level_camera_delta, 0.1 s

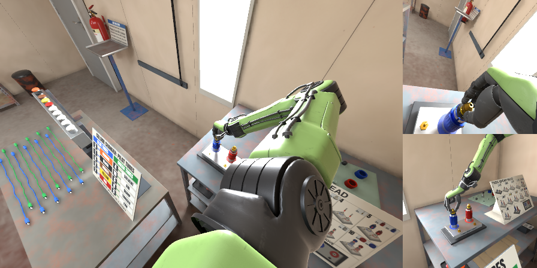R 86 659 535, -7 100 6, -36 -8 93, 10, tips 10 31 123, 25 56 126, 6 58 125, -10 43 56. Base. Head -52 50. Camera 1644, 0 77 64, 100 0 0

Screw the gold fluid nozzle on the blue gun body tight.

R500500501500501500490t505509498i498494498m500494498r500500500 B500500500
